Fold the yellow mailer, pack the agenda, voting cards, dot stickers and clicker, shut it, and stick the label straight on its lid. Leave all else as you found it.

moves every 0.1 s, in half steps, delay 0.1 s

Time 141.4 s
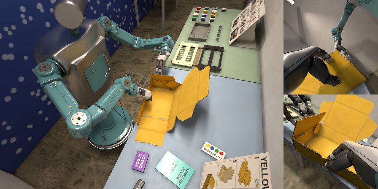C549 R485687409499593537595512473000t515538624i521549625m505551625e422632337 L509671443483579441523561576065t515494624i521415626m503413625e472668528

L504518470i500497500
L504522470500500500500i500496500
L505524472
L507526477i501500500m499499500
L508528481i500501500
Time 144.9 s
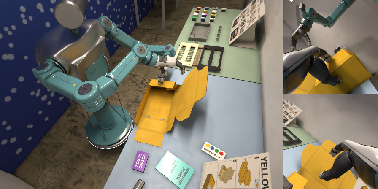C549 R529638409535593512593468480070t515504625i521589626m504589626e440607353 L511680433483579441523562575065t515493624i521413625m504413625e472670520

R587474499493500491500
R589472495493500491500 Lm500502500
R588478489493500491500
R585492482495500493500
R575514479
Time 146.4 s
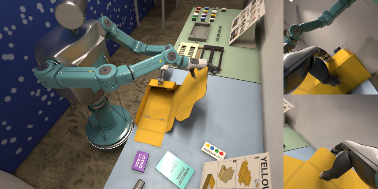C549 R562643403542591506590460482070t515504625i521589626m504589626e451612378 L511680434483579441523562576066t515493624i521413625m504413625e473671520

R478502495500502502500
R469490502
R465482508500502502500
R465482510501502504500
R464482514501500504500
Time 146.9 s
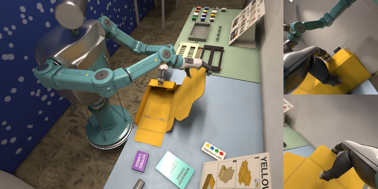C549 R555642404541591505590461481070t515504625i521589626m504589626e449611371 L511680434483579441523562576066t515493624i521413625m504413625e473671520

R462482515501500504500
R462482513501500504500e489480478
R462484511
R462486511499500504500
R464488514501500504500
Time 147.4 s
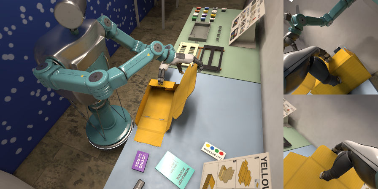C549 R545637407538592506591463480070t515504625i521589626m504589626e446607364 L511680434483579441523562576066t515493624i521413625m504413625e472670520

R464486512501500504500
R460488511501498504500
R460488511499498504500
R460488513499500504500 L500502500
R460490513501500504500e491482489 L502504500
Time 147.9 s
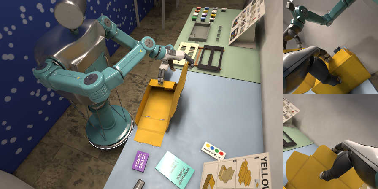C549 R533633411535593507592467481070t515504625i521589626m504589626e443605359 L511680434483579441523562576066t515493624i521413625m504413625e472671520

R460492513501500504500 L502506500
R460494513501500504500 L502508498
R460496513499500506500 L502510500500502500500
R460496513 L504510501
R460498513501500504500 L506508501
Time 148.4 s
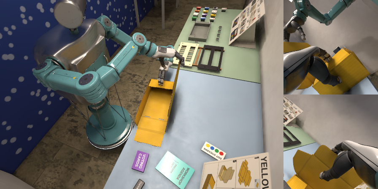C549 R522632414532594507593470480070t515504625i521589626m504589626e441602356 L512682434482579441523562575066t515493624i521413625m504412625e472670519

R466500510 L504508501502502500500
R477502505 L504508501
R488502502500500502500
R496500501
Lm500503500
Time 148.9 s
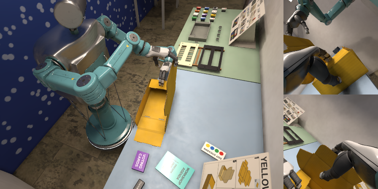C549 R517632416531595508594472480070t515504625i521589626m504589626e440602354 L512683434481579441524561575066t515493624i521413625m504412625e473670518

hold
R502500500
R512500498
R521502495
R517502494
L500502500
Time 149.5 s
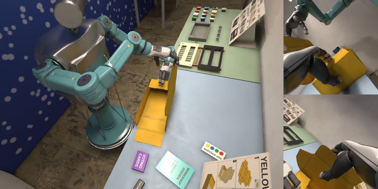C549 R519632415530595508594472480070t515504625i521589626m504589626e441602355 L512683434481579442524561575066t515493624i521413625m504412625e473670518

L500504500504500499500
L500506502508500497500m499503499
L500506502515498496500
L498508500519498494500e512492514
Re500492500 L498508500519500494500m500503500
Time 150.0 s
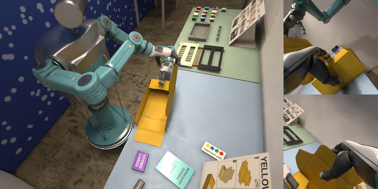C549 R520632415530595508594472480070t515504625i521589626m504589626e441602355 L512684434484584447525555580066t515493624i521413625m504413625e474669520

L500508500519500494500
L500504502521500495500
L500504502521500495500
L500504502521500495500
L499506504521500495500m500502501
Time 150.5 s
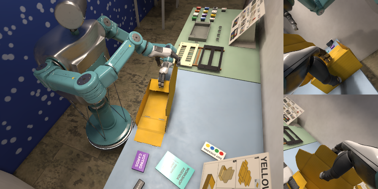C549 R520632415530595508594472480070t515504625i521589626m504589626e441601355 L512686435489592463528539588065t515493624i521413625m504413625e478665521

L501506504519500494500i499500501m501502501
L502508502519500494500
L502506502517500494500
L500506502513500496500i500501500
L500504502
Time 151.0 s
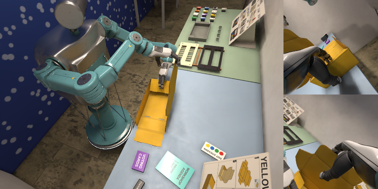C549 R520632415530595508594472480070t515504625i521589626m504589626e441601355 L513687436493597477529524593066t515493624i520412626m504413626e481663520

hold
hold
hold
L500508500508500499500t500494500i501498500m500501500
L502512498517500496500t500489500
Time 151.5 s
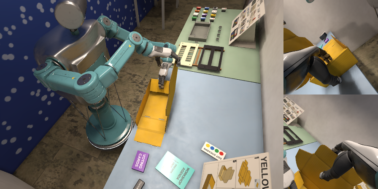C549 R520632415530595508594472480070t515504625i521589626m504589626e441601355 L513688437494598480529520594065t515493624i521412626m504413626e481663520

R500500500 L502514498519500494500t500488500m500500499
L504514499519500494500t500489500i500498500
L502512500519500494500t500490500
L500510500517500494500t500491500m500500501
L500506500510500497500t500491500i500498500
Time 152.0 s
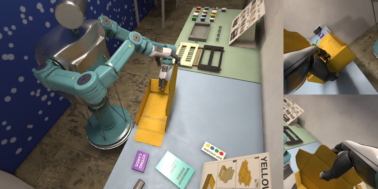C549 R520632415530595508594472480070t515504625i521589626m504589626e441601355 L514691437500600498530502596050t515476624i521409626m504412625e484660516

Lt500491500
L500502500502500500500t500491500m500501500
Lt500500499i500502500m500502500
Lt500501499i500504500m500503500
Lt500499499i500506500m500505500
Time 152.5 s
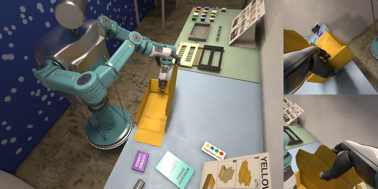C549 R520632415530595508594472480070t515504625i521589626m504589626e441601355 L513691437500600500530500596043t515468624i521410626m504411625e485659516

hold
hold
Lt500498499
Lt500497499i500502500m500503500
Lt500496499i500503500
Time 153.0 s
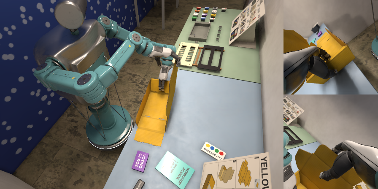C549 R520632415530595508594472480070t515504625i521589626m504589626e441601355 L513691437500600500530500596039t515467623i521413626m504414625e485660516

Lt500495499m500504500
Lt501494498i499504500
Lt501493498i499504500m500505500
Lt501492498i500505500
Lt501491498i500505500m500505499
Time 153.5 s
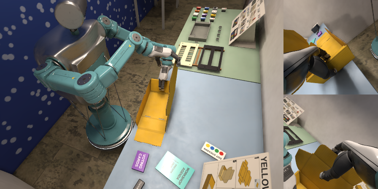C549 R520632415530595508594472480070t515504625i521589626m504589626e441601355 L514691437500600500530500596034t516465623i521416626m504416625e485660516

Lt500491497i500505500m500505499
Lt500491497i500506499m500506499
Lt500491497i500507499m500506499
Lt501491497i500507499m500506499
Lt501490497i500507499m500506499
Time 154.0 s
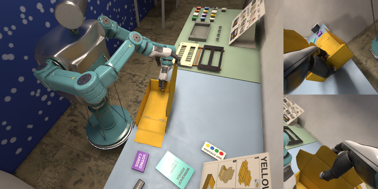C549 R520632415530595508594472480070t515504625i521589626m504589626e441601355 L514691437500600500530500596022t516458621i521421625m504421625e485660516

Lt501490497i500508499m500506499
Lt500489496i500508499m500507499
Lt501488496i500509499m500507499
Lt501486495i500510499m500508499
Lt501485494i500511498m500508498
Lt501483493i499512498m500509498
Lt501482492i499513498m500510498
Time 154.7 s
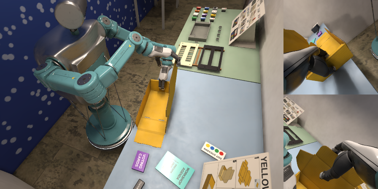C549 R520632415530595508594472480070t515504625i521589626m504589626e441601355 L514691437500600500530500596019t516457622i521423625m504423625e485660516

Lt501481492
Lt502480491i500514497m500510497
hold
Lt502478490i500516497m500512497
Lt502477489
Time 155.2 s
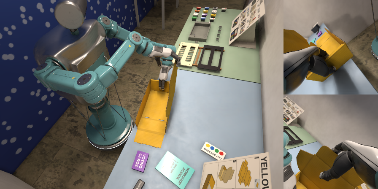C549 R520632415530595508594472480070t515504625i521589626m504589626e441601355 L514691437500600500530500596016t516456622i521425625m504424625e485660516

Lt502477489i499516497m500512497
Lt502477488i499516496m500511497
Lt503477488i500516496m500511497
Lt503478488i500516496m501511497
Lt503482490m501510497
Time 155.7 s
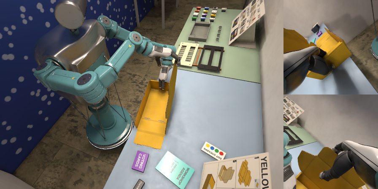C549 R520632415530595508594472480070t515504625i521589626m504589626e441601355 L514691437500600500530500596004t516449620i521430624m504430624e485660516

Lt502481490i499515496
L500502500m500510497
L500506502
L500508502
L500508500
L500508500
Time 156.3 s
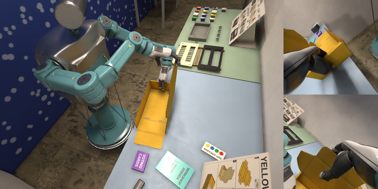C549 R520632415530595508594472480070t515504625i521589626m504589626e441601355 L513692437500600500530500595004t515449621i521431624m504431624e484660516

L500510500
L502514500
hold
L500514500
hold
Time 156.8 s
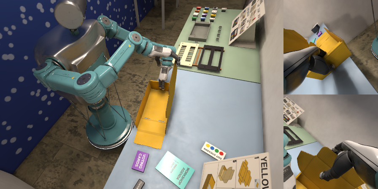C549 R520632415530595508594472480070t515504625i521589626m504589626e441601355 L513692437500600499530501595003t516449621i521431624m504431624e484660516

hold
L502502500500500500500i500515496m500511497
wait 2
L500502500
L500500500500500500500
hold
Lt502480490i499516495m501511495
hold
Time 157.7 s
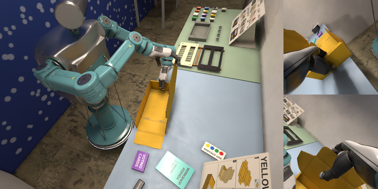C549 R520632415530595508594472480070t515504625i521589626m504589626e441601355 L514692437500600498530502595004t515450621i521431624m504431624e484660516

hold
Lt501488495i500509498m500507498
Lt500499499i500501500m500501500
Lt500501499i500499500m500499500
Lt500502500i500499500m500499500
Lt500502500i500498500m500498500
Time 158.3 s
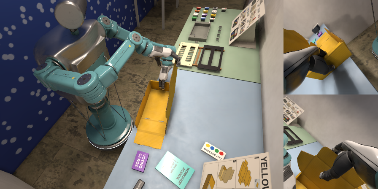C549 R520632415530595508594472480070t515504625i521589626m504589626e441601355 L514692437500600498530502595006t515451621i521430625m504430625e484660516

Lt500502500i500498500m500498500
Lt500516501i500491500m500492500
Lt500525502i500489500m500490500
Lt500523502i500492500m500493500
Lt500515502i500498501m500499501
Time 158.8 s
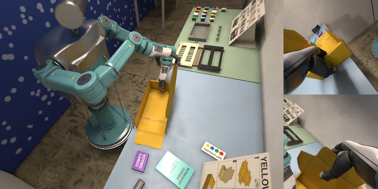C549 R520632415530595508594472480070t515504625i521589626m504589626e441601355 L514692437500600498530501595035t515470623i521420625m504420625e484660516

Lt500507501i500502500m500503500
Li500504500m500504500
Li500504500m500504500
Lt500501500i500504500m500504500
Li500504500
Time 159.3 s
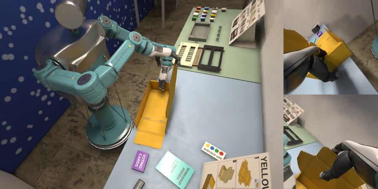C549 R520632415530595508594472480070t515504625i521589626m504589626e441601355 L514692437500600498530501595042t515480624i521422625m504424625e484660516

hold
hold
L498498498
L499494496500498502500
L497480494496498501500
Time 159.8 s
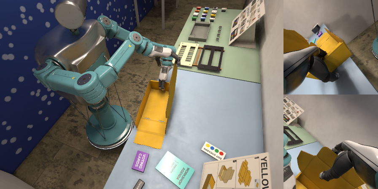C549 R520632415530595508594472480070t515504625i521589626m504589626e441601355 L513692437500600498530501595040t515480624i521425625m504426625e484660516

L497464496492498503500
L498458498485500504500
L502456500479500505500
L503458504479500507500
L505460511479500507500
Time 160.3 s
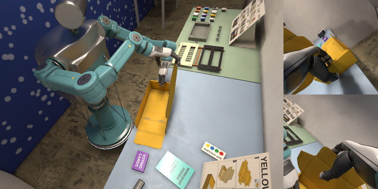C549 R520632415530595508594472480070t515504625i521589626m504589626e441601355 L513681436496599484528516595040t515480624i521425625m504426625e484659518

L505472521481500506500
L504486529485500504500
L503502523492500503500
L500512512
L499512504
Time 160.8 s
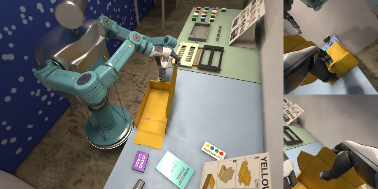C549 R520632415530595508594472480070t515504625i521589626m504589626e441601355 L514678440492596474528527592040t515480624i521425625m504426625e482661523

hold
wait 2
L500502500
L500506500
L500510500
L500512500
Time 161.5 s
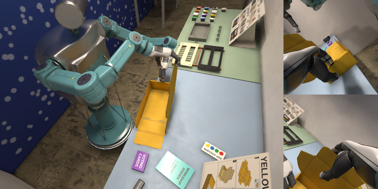C549 R520632415530595508594472480070t515504625i521589626m504589626e441601355 L514679441492596474528527592040t515480624i521425625m504426625e481661523

L500516500
L500522500m499500501
L500526500
L500528500m499500502
L502500500502500500500m499500503
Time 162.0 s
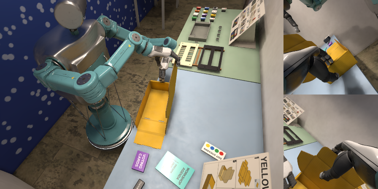C549 R519632415530595508594472480070t515504625i521589626m504589626e441601355 L514680440493596472528529591040t515480624i521425625m504425623e481662523

Li501500500
hold
Lm500500501
hold
hold
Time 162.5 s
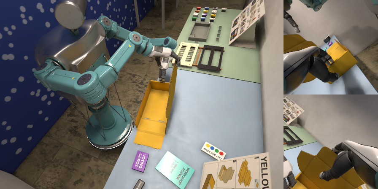C549 R520632415530595508594472480070t515504625i521589626m504589626e441601355 L514680440493596472528529592040t515480624i522426625m503426626e481662523

R501484494 L498486500504498501500
R500464486 L496470499m501500500
R493450473500496500500 L495464495504490502500
R485452460498490502500 L489470493503480506500m500500499
R473468442498482502500 L483478488503474506500
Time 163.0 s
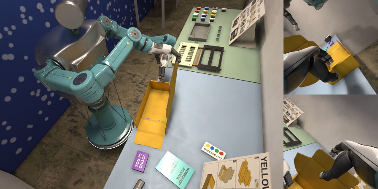C549 R519624411530595509594472482070t515504625i521589626m504589626e439598353 L513674440493596474522527594040t515480624i522426625m504426626e482660524

R462488431496476501500e441504428 L479488487505470507500
R459502424496472501500 L476492485505468509500
R457504424496470503500 L475492487505468509500
R455506422498470504500 L477496487505468509500
R456504420498472504500 L477494487505468509500
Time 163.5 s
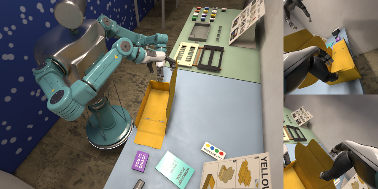C549 R509622393526596512596473506070t515504625i521589626m504589626e424600337 L507671437493597477494523597040t515480624i522426625m504425626e480661527

R453502422496472503500 L475494487505468509500
R453504426496472501500 L475494487505468509500
R452518429496474501500e434518465 L477494487505468509500
R454534436494476501500 L477494487505468509500
R457546440492478499500 L479496487503468508500
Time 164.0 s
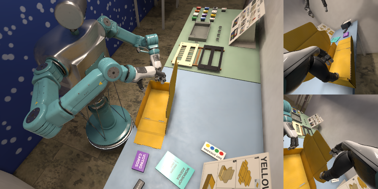C549 R495626371521597514591475532070t515504625i521589626m504589626e402607323 L501670433492597479461516591040t515480624i522426625m504425626e479665524

R459556444492482499500 L479498487501468508500
R458560448492484497500 L480502485501468508500
R460562451492482497500 L482504484499468508500
R460562451494482499500 L484504484497468508500
R460562451494484499500 L482506486495468507500
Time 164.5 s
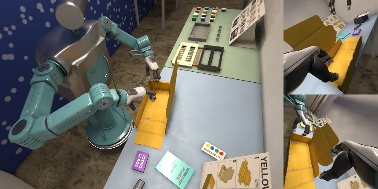C549 R485640359522597511585476547070t515504625i521589626m504589626e390614319 L496670429491597477437513577040t515480624i522426625m504425626e477668519

R460562449492484497500 L480504485497468508500
R462562449492482497500 L480504485497468508500
R462560449492482497500e462508501 L480504483497468508500
R466560449492482499500 L482508486497468508500
R486562452492478497500 L482506486497468508500
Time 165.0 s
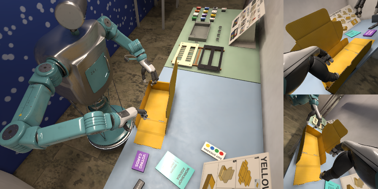C549 R474657344523597508575477562070t515504625i521589626m504589626e375619319 L491671425492595470415509552040t515480624i522426625m504425626e471673510

R512566455492474497500 L482508486497468508500
R530568457492470497500 L482512484497470508500
R536568458493468495500 L484522484499474506500
R539568459493468495500 L489544478499484504500
R539566461493470495500 L493562475500492502500
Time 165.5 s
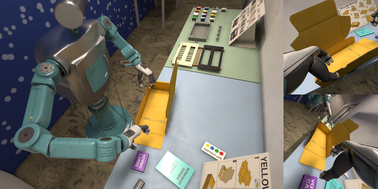C549 R479673334524597509557478579070t515504625i521589626m504589626e385626320 L487675421494594467405505531040t515480624i522426625m504425626e466677502

R532556470494476497500e572522521 L497562479
R523540477494484497500 L496548485
R512520485496492498500 L499526492
hold
L500500500
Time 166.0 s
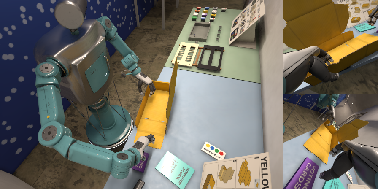C549 R485684328525596510542480588070t515504625i521589626m504589626e401632325 L486686417494594466404504529040t515480624i522426625m504425626e461681503

R500500500
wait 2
Rt504502500i501504499
Rt531520499i502518496m500510500
Rt553545486i503533489m500532497
Rt551568468i504543478m500552485
